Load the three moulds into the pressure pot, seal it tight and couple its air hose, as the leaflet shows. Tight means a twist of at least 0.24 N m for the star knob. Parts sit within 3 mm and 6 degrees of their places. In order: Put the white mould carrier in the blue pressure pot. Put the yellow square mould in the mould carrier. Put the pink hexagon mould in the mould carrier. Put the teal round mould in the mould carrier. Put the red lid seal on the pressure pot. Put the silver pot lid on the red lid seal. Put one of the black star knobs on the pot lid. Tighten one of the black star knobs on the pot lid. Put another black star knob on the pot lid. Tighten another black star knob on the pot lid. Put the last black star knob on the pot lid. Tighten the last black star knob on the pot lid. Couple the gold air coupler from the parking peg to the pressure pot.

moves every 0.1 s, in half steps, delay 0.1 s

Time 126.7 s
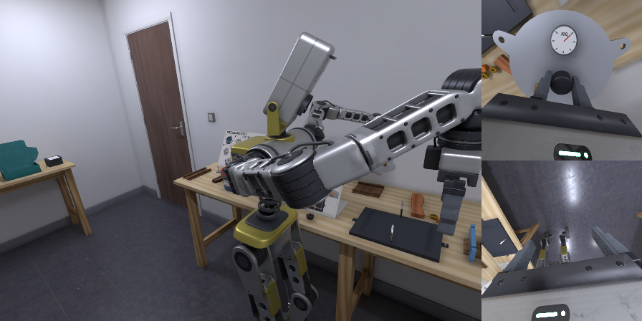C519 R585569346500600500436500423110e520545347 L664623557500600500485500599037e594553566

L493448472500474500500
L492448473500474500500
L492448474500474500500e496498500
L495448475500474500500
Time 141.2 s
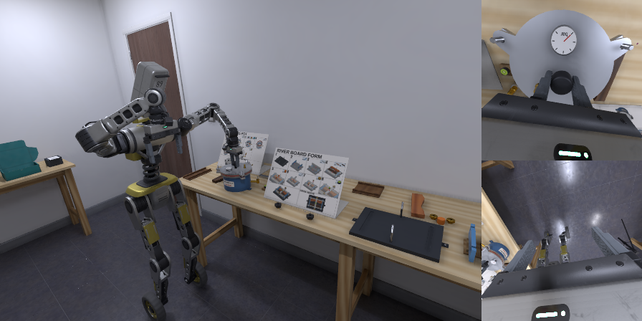C519 R425569470500600500435500424110e360545473 L482640625500600500437500578037e450556684

L499500498500500500519
L498498501
L498498501
hold
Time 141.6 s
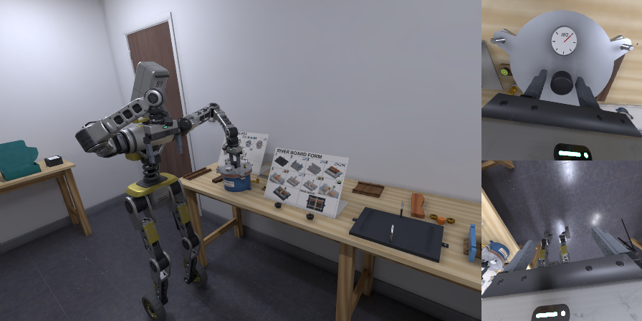C519 R425569470500600500435500424110e360545473 L481639625500600500437500578056e450556684

hold
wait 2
L500484500
L502466499
L503448496
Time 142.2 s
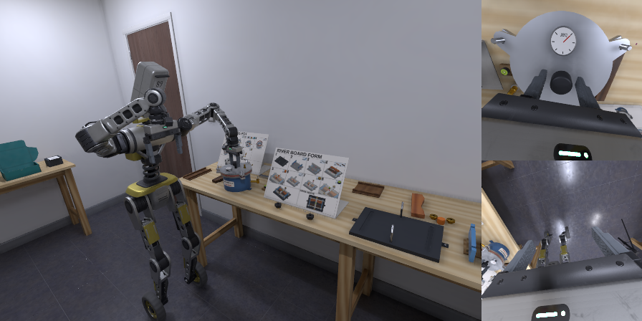C519 R425569470500600500435500424110e360545473 L481637625500600500437500578056e449555684

L506440490500498500500e494502506
L516454471500492500500
L524476450500486500500
L530494435500482500500
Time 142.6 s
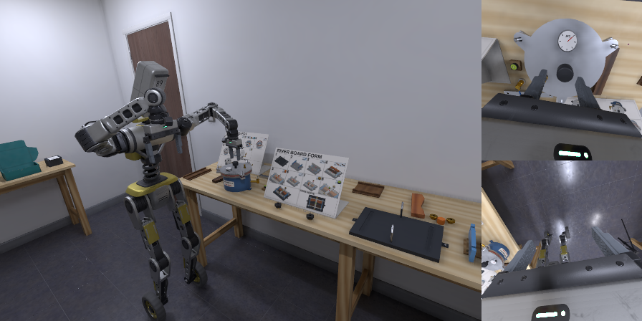C519 R425568471500600500435500424110e360545473 L483627622500600499435501576056e450557684

L534502426500480500500
L535504423500480500500
L535504423502480499500
L536504425502480499500
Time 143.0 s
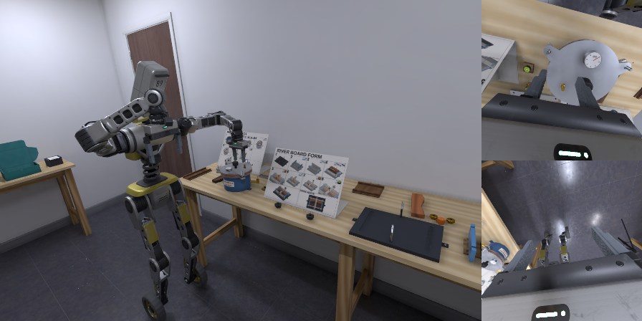C519 R425569470500600500435500424110e360545473 L491627605500600500424500564056e466577670

L535508428500482500500
L532514431500482500500
L533522433499482498500
L534532437499484498500
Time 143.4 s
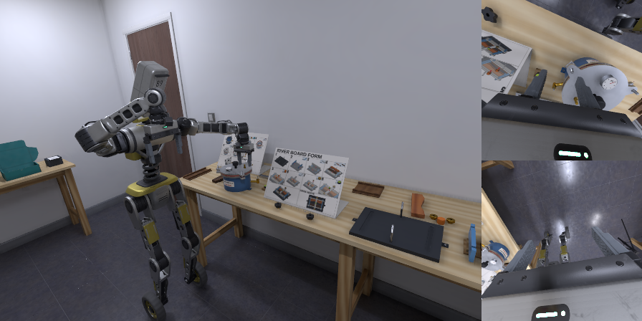C519 R425569470500600500435500424110e360545473 L499629589499600500415499553056e474588653

L536540441499484498500
L538542442499484498500
L538542444500486500500
L535538448500486500500
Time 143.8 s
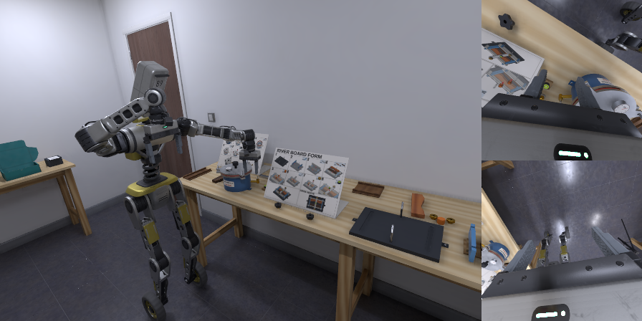C519 R425569470500600500435500424110e360545473 L507637576499600500409499542056e477594638

L530534456499488498500
L523528467499492498500
L515518478499494498500
L510508490
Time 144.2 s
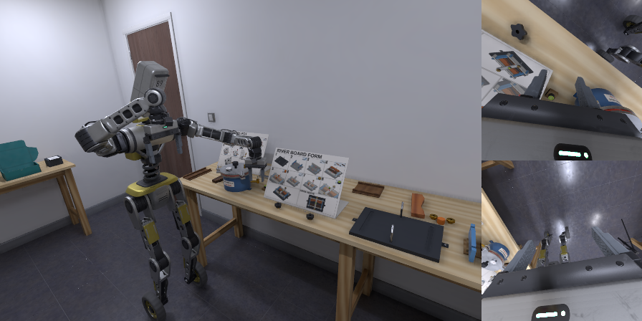C519 R425569470500600500435500424110e360545473 L512644567499600500406499535056e478596629

L503504498
hold
hold
hold
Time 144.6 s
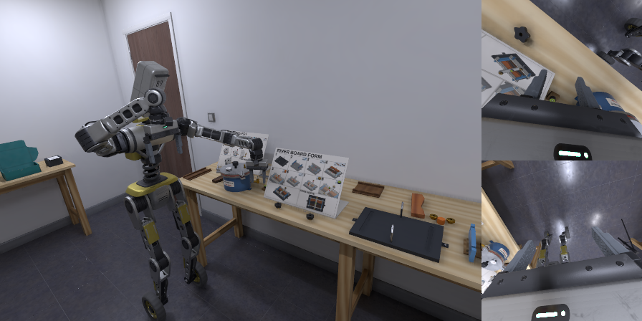C519 R425569470500600500435500424110e360545473 L513645566500600500406500534056e478596629

hold
B505500500
B517500500
B532500500
B544500500
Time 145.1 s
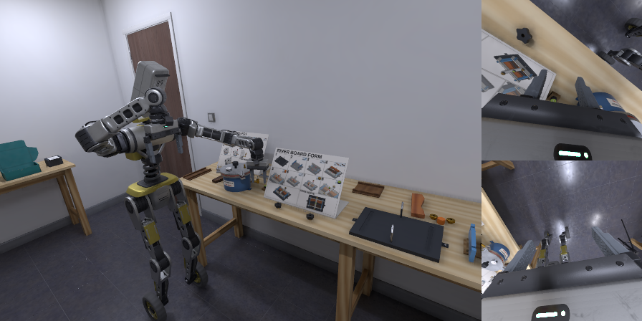C519 R427568469500600500435500424110e362545471 L515644565500600500406500534056e480596627

B550500500
B547500500
B537500500
B522500500
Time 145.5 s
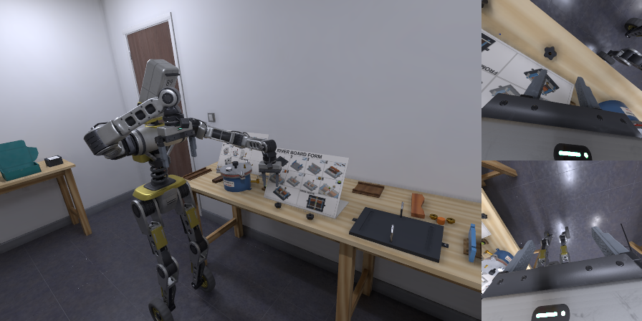C519 R445569454500600500435500424110e381545455 L533645550500600500406500534056e498596611

hold
L497496502
hold
hold
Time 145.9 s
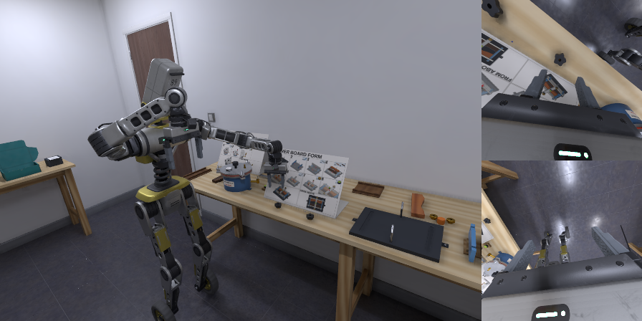C519 R447569452500600500435500424110e382545454 L535645548500600500406500534056e499596610

hold
hold
hold
L500512500500500500494
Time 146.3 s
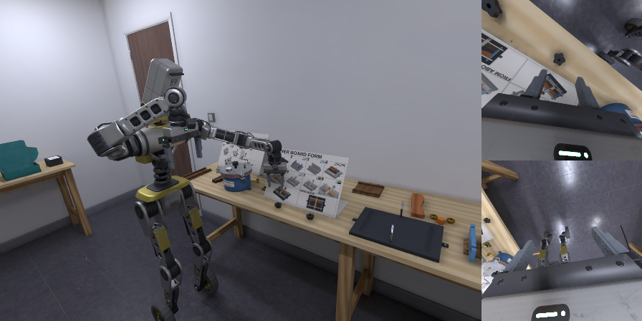C519 R447568452500600500435500424110e382545454 L535645548500600500406500534056e499596610

L501526497
L503538494
L506546494
L504554495
